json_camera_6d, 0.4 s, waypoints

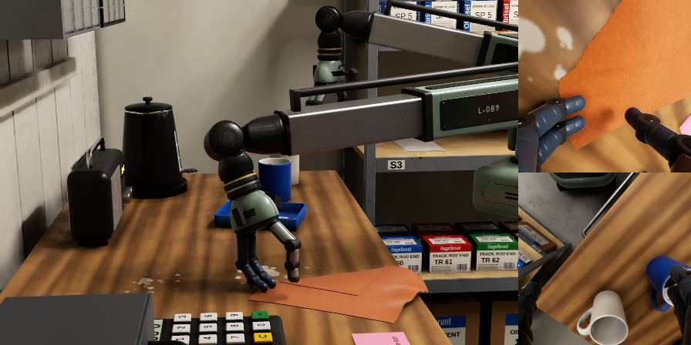R 172 -129 1908, 1 97 22, -67 18 -72, 126, tips 0 -75 146, 12 74 147, -12 74 147. L 32 174 1289, 37 93 -5, 72 -32 -61, 40, tips 0 30 146, 12 -27 146, -12 -27 146. Camera 1365, -1 -97 -22
{"right": {"position": [0.172, -0.129, 1.908], "rotation": [0.742, 0.140, -0.656, -0.670, 0.176, -0.721], "gripper": 0.126, "thumb": [0.000, -0.075, 0.146], "index": [0.012, 0.074, 0.147], "middle": [-0.012, 0.074, 0.147]}, "left": {"position": [0.032, 0.174, 1.289], "rotation": [0.586, -0.188, 0.788, 0.722, -0.320, -0.613], "gripper": 0.040, "thumb": [0.000, 0.030, 0.146], "index": [0.012, -0.027, 0.146], "middle": [-0.012, -0.027, 0.146]}}

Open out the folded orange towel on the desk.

{"right": {"position": [0.172, -0.129, 1.908], "rotation": [0.742, 0.139, -0.656, -0.670, 0.175, -0.721], "gripper": 0.126, "thumb": [0.000, -0.075, 0.146], "index": [0.012, 0.074, 0.147], "middle": [-0.012, 0.074, 0.147]}, "left": {"position": [-0.006, 0.172, 1.311], "rotation": [0.632, -0.184, 0.753, 0.690, -0.311, -0.654], "gripper": 0.044, "thumb": [0.000, 0.030, 0.146], "index": [0.012, -0.031, 0.147], "middle": [-0.012, -0.031, 0.146]}}
